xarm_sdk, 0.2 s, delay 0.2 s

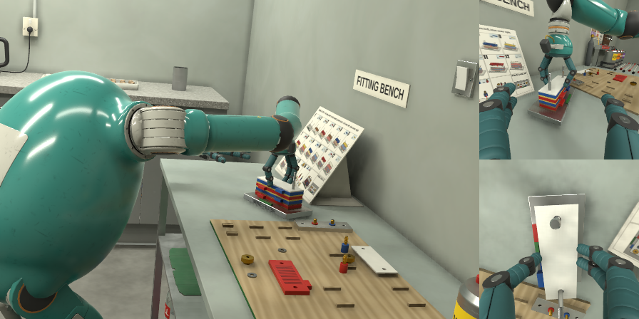R 657 -144 85, 0 0 -100, 99 -17 0, 51, tips 0 -34 145, 12 34 147, -12 34 147. L 621 19 129, 18 -98 -9, -98 -18 0, 126, tips 0 75 145, 12 -74 147, -12 -74 147. Base. Camera -782 -1230 583, 73 64 -24, 67 -73 11
right.set_servo_cartesian([657.5, -144.0, 85.5, 179.9, 0.1, 80.3])
right.set_gripper_position(344)
right.move_thumb(0.0, -34.5, 145.4)
right.move_index(11.5, 33.8, 146.7)
right.move_middle(-11.5, 33.6, 146.8)
left.set_servo_cartesian([620.7, 18.8, 129.1, -177.1, -85.0, -82.8])
left.set_gripper_position(850)
left.move_thumb(0.0, 75.1, 145.5)
left.move_index(11.5, -74.1, 146.5)
left.move_middle(-11.5, -74.1, 146.5)
base.move(0.0, 0.0, 0.0)

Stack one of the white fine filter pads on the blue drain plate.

right.set_servo_cartesian([657.3, -144.1, 84.5, 179.9, 0.1, 80.3])
right.set_gripper_position(311)
right.move_thumb(0.0, -33.4, 145.4)
right.move_index(11.5, 32.7, 146.7)
right.move_middle(-11.5, 32.6, 146.8)
left.set_servo_cartesian([620.7, 18.8, 129.0, -177.2, -85.0, -82.7])
base.move(0.0, -0.1, 0.0)
